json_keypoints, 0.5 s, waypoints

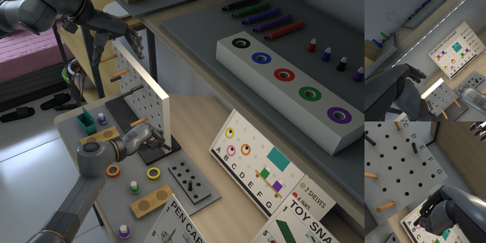R 686 -129 162, 65 -7 -75, 72 38 59, 0, tips 16 38 122, 25 59 125, 6 46 122, -13 42 57. L 630 -38 433, 0 0 -100, -100 0 0, 96, tips 17 13 122, 29 -106 123, 6 -107 125, -18 -107 121. Camera 476 -727 921, 30 62 -73, 90 -44 0
{"right": {"points": [607.7, -121.2, 252.5, 679.1, -133.1, 156.3, 693.4, -125.5, 168.1], "thumb": [16.5, 37.9, 122.4], "index": [24.6, 58.9, 124.6], "middle": [5.6, 46.4, 122.2], "ring": [-13.5, 42.2, 56.7]}, "left": {"points": [630.2, -37.6, 552.6, 572.1, -37.6, 432.7, 688.1, -37.5, 432.6], "thumb": [16.9, 12.6, 122.0], "index": [29.1, -106.0, 123.5], "middle": [5.6, -106.9, 124.6], "ring": [-18.0, -107.0, 121.0]}}

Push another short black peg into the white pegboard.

{"right": {"points": [533.9, -49.1, 254.3, 645.5, -52.7, 209.3, 650.4, -41.5, 225.1], "thumb": [19.1, 48.2, 118.9], "index": [23.6, 49.8, 121.4], "middle": [5.6, 43.6, 120.7], "ring": [-13.3, 41.9, 56.8]}, "left": {"points": [630.3, -37.5, 552.5, 572.2, -37.5, 432.5, 688.2, -37.5, 432.5]}}
